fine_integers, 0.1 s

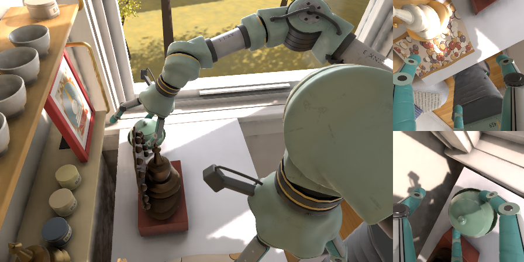R 674 -476 79, 53 -2 -85, -85 4 -53, 106, tips 0 -74 147, 49 22 150, -50 23 149. L 476 -62 251, 0 0 -100, 0 -100 0, 142, tips 0 82 147, 71 -41 147, -71 -41 147. Camera 599 56 623, -10 -67 -73, -99 14 1
67391,-47633,7871,-18684,19509,-5472,10571,0,-7439,14698,4877,2220,14958,-4973,2253,14940,47613,-6151,25107,-31397,3,30,14210,0,8202,14656,7110,-4104,14652,-7109,-4104,14653

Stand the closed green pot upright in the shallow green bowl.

67058,-47605,9977,-18685,19512,-5476,11142,0,-7839,14598,5177,2420,14958,-5173,2453,14940,47587,-6134,25126,-31408,1,12,14210,0,8202,14656,7110,-4104,14652,-7109,-4104,14653
